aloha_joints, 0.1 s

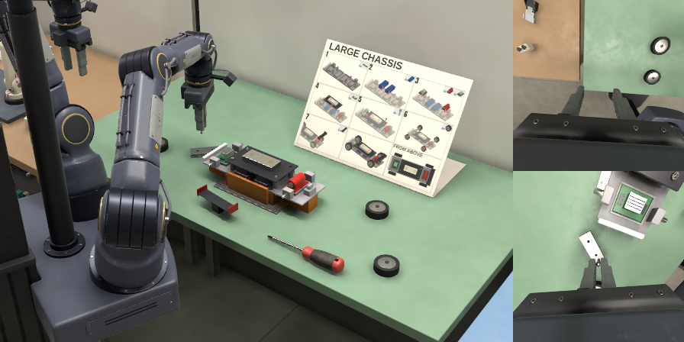R joints -63 79 -33 44 20 77 87, 436 263 100, 0 0 -100, -69 -72 0, 8. L joints 14 -10 -38 103 -20 70 -26, 199 521 218, 0 0 -100, 37 -93 0, 48. Torso joints 529. Base. Camera -327 -1349 1101, 42 73 -54, 86 -50 -1
[0.240, -0.182, -0.660, 1.795, -0.346, 1.228, -0.458, 0.44, -1.092, 1.372, -0.569, 0.776, 0.348, 1.340, 1.519, 0.07, 0.529, 0.000, 0.000, 0.000]

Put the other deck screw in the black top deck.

[0.241, -0.180, -0.662, 1.796, -0.345, 1.224, -0.459, 0.44, -1.063, 1.309, -0.540, 0.841, 0.295, 1.333, 1.108, 0.00, 0.530, 0.000, 0.000, 0.000]
